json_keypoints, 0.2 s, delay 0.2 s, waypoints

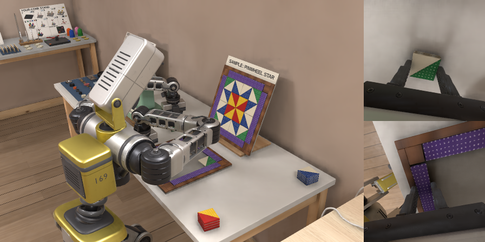R 240 116 810, 0 2 -100, 99 -16 0, 29. L 536 269 807, 0 0 -100, 92 -38 -1, 55. Base. Camera -492 -977 1658, 58 67 -46, 74 -67 -4
{"right": {"points": [240.1, 114.5, 929.8, 216.1, 120.3, 809.8, 264.4, 112.3, 809.7]}, "left": {"points": [536.1, 268.1, 927.3, 570.3, 254.4, 807.1, 500.9, 282.9, 807.5]}, "base": [0.0, 0.0, 0.000]}

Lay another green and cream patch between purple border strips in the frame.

{"right": {"points": [238.6, 117.4, 925.8, 210.3, 122.0, 805.7, 267.4, 112.0, 805.8]}, "left": {"points": [536.1, 267.8, 927.7, 567.4, 255.1, 807.5, 503.6, 281.5, 808.0]}, "base": [-0.2, 0.1, 0.000]}
